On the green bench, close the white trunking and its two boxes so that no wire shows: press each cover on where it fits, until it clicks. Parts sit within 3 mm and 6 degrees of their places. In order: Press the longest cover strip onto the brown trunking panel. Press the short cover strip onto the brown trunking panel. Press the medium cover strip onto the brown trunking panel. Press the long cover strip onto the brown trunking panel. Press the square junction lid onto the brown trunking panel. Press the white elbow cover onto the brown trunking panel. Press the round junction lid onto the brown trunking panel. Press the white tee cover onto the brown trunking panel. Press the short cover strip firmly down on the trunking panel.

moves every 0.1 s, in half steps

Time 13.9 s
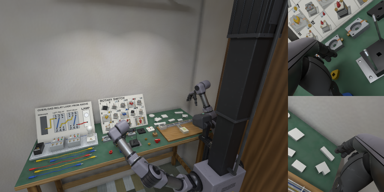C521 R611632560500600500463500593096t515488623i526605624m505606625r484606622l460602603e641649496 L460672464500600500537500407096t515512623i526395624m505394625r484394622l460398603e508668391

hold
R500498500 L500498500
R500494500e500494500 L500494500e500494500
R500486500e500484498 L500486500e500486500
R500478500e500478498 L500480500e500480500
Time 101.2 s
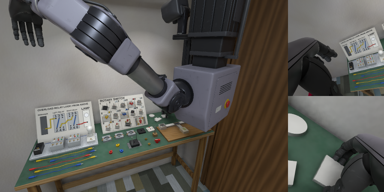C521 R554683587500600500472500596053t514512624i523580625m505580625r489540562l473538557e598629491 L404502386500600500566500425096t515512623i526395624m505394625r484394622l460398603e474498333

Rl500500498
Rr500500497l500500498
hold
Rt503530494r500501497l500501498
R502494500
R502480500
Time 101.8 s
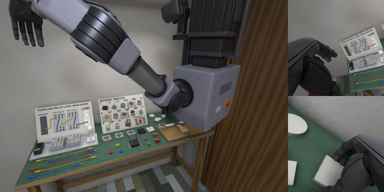C521 R554682587500600500472500596052t514512624i523579625m505579625r488541558l473538553e599629492 L404502386500600500566500425096t515512623i526395624m505394625r484394622l460398603e474498333

R502458500r500501498l500501498
R500436498500498500500
R497436488500490500500
R492454475500478500500
R491478463498468500500
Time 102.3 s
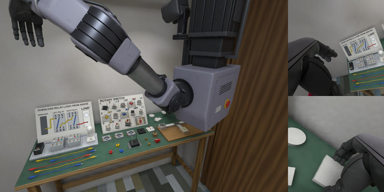C521 R553669584500600501464499593052t514512624i523579625m505579625r488542556l472539552e602630491 L404502386500600500566500425096t515512623i526395624m505394625r484394622l460398603e474498333

R491492461498464500500
R491496461500466500500
R491500459500466500500
R493502458498466500500
R493502462498464500500
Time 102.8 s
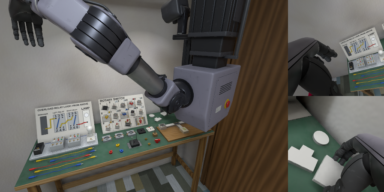C521 R551668573500600500437500577052t514512624i523579625m505579625r488542556l472539552e609631487 L404502386500600500566500425096t515512623i526395624m505394625r484394622l460398603e474498333

R491502463500464502500r500501500l500501499
R491502461500466502500
R491502459498466500500
R491500459498466500500
R491500461500466500500
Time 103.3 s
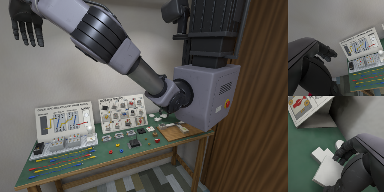C521 R548668562500600500415500553052t514512624i523579625m505579625r488543556l472540551e614632484 L404502386500600500566500425096t515512623i526395624m505394625r484394622l460398603e474498333

R491498463500466500500
R489496465498466500500
R491496463498466500500
R493498460498466500500
R491500457498466502500
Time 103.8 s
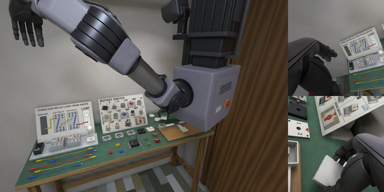C521 R546668552500600500403500523052t514512624i523579625m505579625r488543556l472540551e616632483 L404502386500600500566500425096t515512623i526395624m505394625r484394622l460398603e474498333

R491500459500466502500
R491502459500466500500
R493502458500466500500
R491502461498466500500
R493502460498466500500
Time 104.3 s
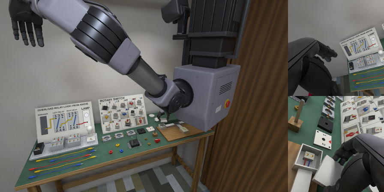C521 R544668540499600501400500491052t514512624i523579625m505579625r488543556l472540551e614633481 L404502386500600500566500425096t515512623i526395624m505394625r484394622l460398603e474497333

R491500463500466500500
R493500458500468500500
R491498457498470498500
R493506460498476498500
R494516470
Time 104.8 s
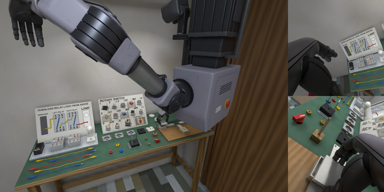C521 R542668530500600500407500463052t514512624i523579625m505579625r488543556l472540551e609635478 L404501386500600500566500425096t515512623i526395624m505394625r484394622l460398603e474497333

R496518480
hold
hold
hold
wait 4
R500498500
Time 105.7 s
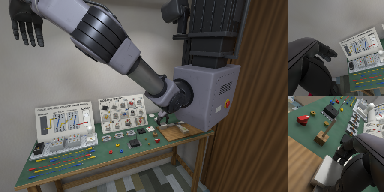C521 R541671527500600500407500463052t514512624i523579625m505579625r488543556l472540551e608635475 L404502386500600500566500425096t515512623i526395624m505394625r484394622l460398603e474498333

hold
hold
hold
R498502502
hold
R496502504
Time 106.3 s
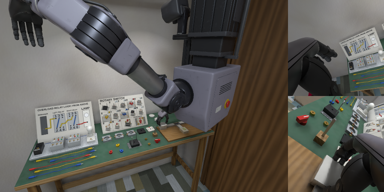C521 R541671527500600500407500463052t514512624i523579625m505579625r488543556l472540551e608635475 L404502386500600500566500425096t515512623i526395624m505394625r484394622l460398603e474498333

hold
R498502502
hold
hold
hold
R500500500500500502500
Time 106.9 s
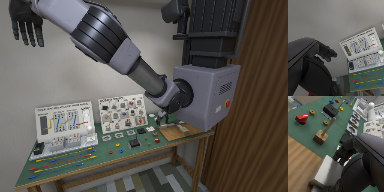C521 R540671528500600500407500463052t514512624i523579625m505579625r488543556l472540551e608635475 L404502386500600500566500425096t515512623i526395624m505394625r484394622l460398603e474498333

R500502498
hold
hold
R500502500
hold
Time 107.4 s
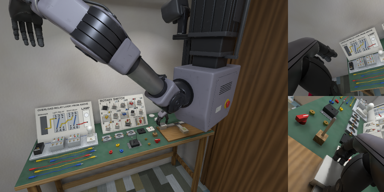C521 R540672528499600500407499463052t514512624i523579625m505579625r488543556l472540551e608635475 L404502386500600500566500425096t515512623i526395624m505394625r484394622l460398603e474498333

R500504500
hold
R500502500
R500502498
R500504498
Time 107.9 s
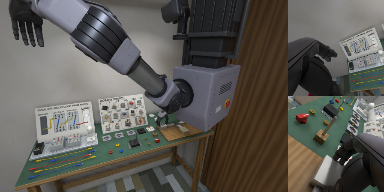C521 R540672527499600500407499463052t514512624i523579625m505579625r488543556l472540551e608635475 L404502386500600500566500425096t515512623i526395624m505394625r484394622l460398603e474498333

R500504500
R500504500
R500504500
R498506500
hold
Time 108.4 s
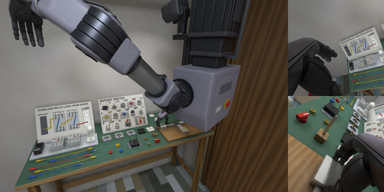C521 R540673528499600500407499463052t514512624i523579625m505579625r488543556l472540551e608635475 L404502386500600500566500425096t515512623i526395624m505394625r484394622l460398603e474497333

R500506500
R500500500
hold
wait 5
R500504500
hold
